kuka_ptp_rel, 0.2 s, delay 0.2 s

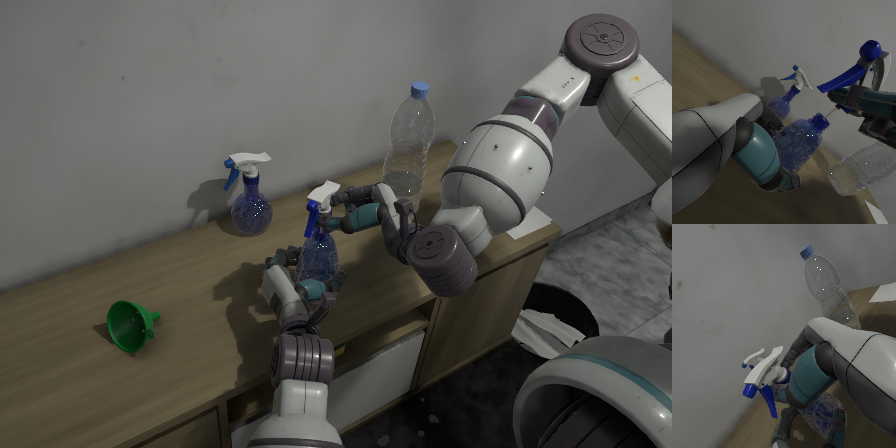R joints 142 8 -110 125 -149 101 19, 670 186 200, 71 60 -37, 62 -78 -5, 17, tips 21 28 153, 24 76 155, 9 56 79. L joints 30 47 -4 132 38 -36 91, 666 203 70, 41 -86 -30, -90 -43 0, 74, tips 22 -9 153, 30 -101 154, 6 -107 154. Torso joints 305. Camera 30 639 889, 59 -44 -68, -54 -84 7

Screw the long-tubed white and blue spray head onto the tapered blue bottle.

R: PTP_REL {A1 -0.61, A2 -0.17, A3 -0.71, A4 -0.13, A5 -0.77, A6 0.02, A7 0.46}
R: GRIP(2.0)
L: GRIP(59.9)
